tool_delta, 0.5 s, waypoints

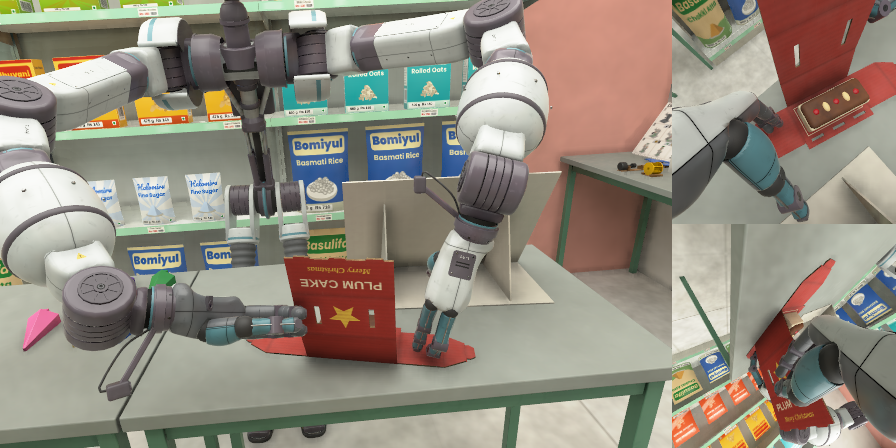R -83 336 510, 99 -3 -16, 15 52 84, 3, tips 21 46 153, 30 70 154, 6 70 154. L 143 397 638, -11 78 61, 27 -57 78, 119, tips 21 14 152, 30 -130 154, 6 -131 154. Base. Camera 463, -2 34 94, 100 6 0

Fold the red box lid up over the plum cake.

R469517496502498517499t500500499i500500500m500500500 L498497505498501500500t500500500m499481495 B500500500
